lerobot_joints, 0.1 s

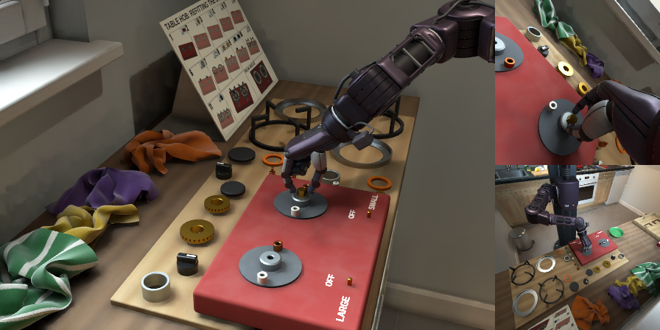R joints 91 27 -101 106 52 -64 73, 523 13 92, 0 0 -100, 95 31 0, 9, tips 10 25 105, 15 55 105, 5 38 58, -8 35 52, -18 34 48. Torso joints 588. Base. Camera 201 756 586, 44 -76 -49, -87 -50 0
{"j1.pos": 91.2, "j2.pos": 26.7, "j3.pos": -101.5, "j4.pos": 106.2, "j5.pos": 51.9, "j6.pos": -64.3, "j7.pos": 73.3, "grip.pos": 11, "thumb_x.pos": 10.2, "thumb_y.pos": 25.0, "thumb_z.pos": 104.5, "index_x.pos": 14.6, "index_y.pos": 55.0, "index_z.pos": 105.0, "middle_x.pos": 5.5, "middle_y.pos": 38.0, "middle_z.pos": 57.7, "ring_x.pos": -8.4, "ring_y.pos": 34.9, "ring_z.pos": 52.4, "little_x.pos": -18.4, "little_y.pos": 33.9, "little_z.pos": 47.6, "t1.pos": 588.1, "forward.pos": 0.0, "left.pos": 0.0, "turn_left.pos": 0.0}

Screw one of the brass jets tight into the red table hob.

{"j1.pos": 91.3, "j2.pos": 26.7, "j3.pos": -101.5, "j4.pos": 106.2, "j5.pos": 51.9, "j6.pos": -64.3, "j7.pos": 73.3, "grip.pos": 2, "thumb_x.pos": 0.2, "thumb_y.pos": 31.1, "thumb_z.pos": 104.5, "index_x.pos": 24.6, "index_y.pos": 50.0, "index_z.pos": 105.0, "middle_x.pos": 5.5, "middle_y.pos": 38.0, "middle_z.pos": 57.7, "ring_x.pos": -8.4, "ring_y.pos": 34.9, "ring_z.pos": 52.5, "little_x.pos": -18.2, "little_y.pos": 34.0, "little_z.pos": 47.7, "t1.pos": 588.1, "forward.pos": 0.0, "left.pos": -0.1, "turn_left.pos": 0.0}
